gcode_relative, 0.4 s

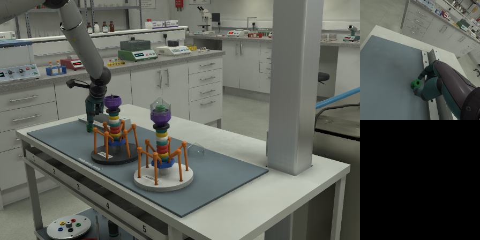R 556 68 48, -13 6 -99, 40 92 0, 12, tips 15 28 124, 15 66 125, 6 43 70, -10 40 62, -21 39 56. Base. Camera -159 -1251 486, 64 71 -29, 73 -68 -3

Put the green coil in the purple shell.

G91 G1 X-10.4 Y-44.8 Z44.2 A0.0 B0.0 C0.0 S0.0
M100 (middle) 0.1 0.1 -2.9
M100 (ring) 0.2 -0.2 -3.6
M100 (little) -0.6 0.1 -1.5
